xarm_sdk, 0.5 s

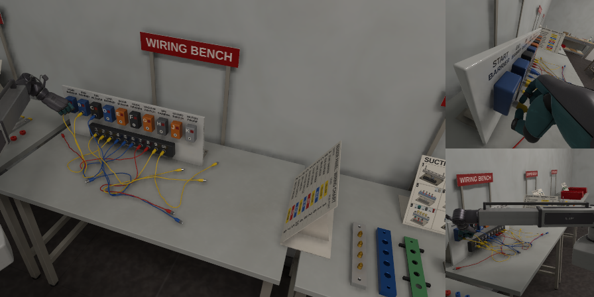R 714 456 167, 39 12 -91, 29 -96 0, 0, tips 15 34 104, 19 60 104, 7 33 70, -8 28 64, -18 30 56. Base. Camera -71 -984 1047, 68 44 -58, 58 -81 6
arm.set_servo_cartesian([714.5, 456.1, 166.9, -179.9, -24.0, 16.8])
arm.set_gripper_position(0)
arm.move_thumb(15.4, 34.1, 104.3)
arm.move_index(18.5, 60.3, 104.2)
arm.move_middle(7.0, 32.7, 69.9)
arm.move_ring(-7.9, 28.3, 63.9)
arm.move_little(-18.2, 30.5, 56.4)
base.move(0.0, 0.0, 0.0)

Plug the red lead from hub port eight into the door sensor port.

arm.set_servo_cartesian([714.5, 456.4, 166.3, -180.0, -24.0, 16.8])
arm.set_gripper_position(92)
arm.move_thumb(17.4, 27.5, 104.2)
arm.move_index(17.7, 68.5, 105.1)
arm.move_middle(6.8, 36.5, 83.5)
arm.move_ring(-8.8, 29.1, 72.9)
arm.move_little(-17.7, 30.4, 67.3)
